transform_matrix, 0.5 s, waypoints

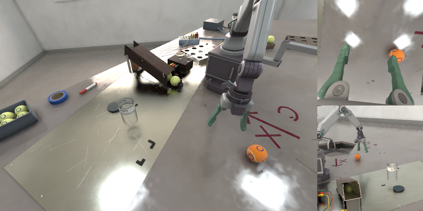R 423 203 859, 8 0 -100, -55 83 -5, 100. Camera 822 289 1288, -48 -55 -68, -71 70 -6
matrix: -0.832 -0.549 0.082 0.423 -0.551 0.835 -0.001 0.203 -0.068 -0.046 -0.997 0.859; gripper: 0.100

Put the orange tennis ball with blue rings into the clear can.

matrix: -0.754 -0.657 -0.001 0.381 -0.657 0.754 0.002 0.333 -0.001 0.002 -1.000 0.820
